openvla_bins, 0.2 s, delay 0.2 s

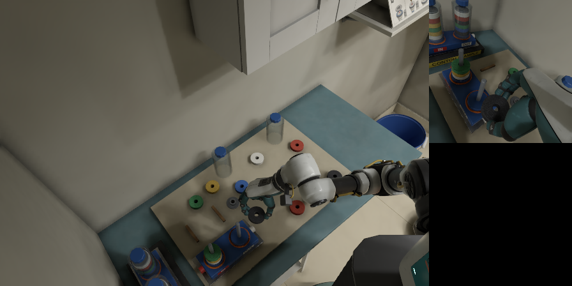R 126 210 997, -1 80 59, -93 -22 29, 43, tips 15 16 124, 23 75 125, 6 74 125, -10 40 59, -21 39 54. Base. Camera 1965, -12 -59 -80

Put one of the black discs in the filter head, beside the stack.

116 141 136 129 127 125 75 128 128 128 128 128 128 128 128 128 128 128 128 128 129 127 128 128 128
